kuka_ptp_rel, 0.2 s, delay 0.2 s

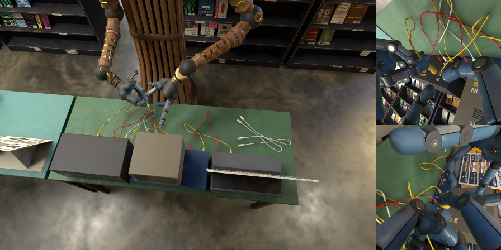R joints 9 -18 -12 108 60 -67 -21, 498 46 975, 35 85 -40, 87 -13 48, 0, tips 0 16 154, 10 0 179, 0 -24 111, -10 0 179. L joints 89 49 -129 120 48 -38 -28, 517 93 999, 38 -64 -67, -17 66 -73, 25, tips 0 23 163, 144 0 160, 0 -22 163, -143 0 160. Torso joints 588. Base. Camera 1103 365 2061, -41 -7 -91, -10 99 -3

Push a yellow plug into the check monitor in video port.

R: PTP_REL {A1 0.04, A2 0.04, A3 0.10, A4 -0.07, A5 0.13, A6 -0.11, A7 -0.08}
L: PTP_REL {A1 -0.08, A2 -0.15, A3 0.07, A4 -0.02, A5 -0.17, A6 -0.18, A7 0.11}
SET_base({forward -0.1, left 21.9, turn_left 0.02})
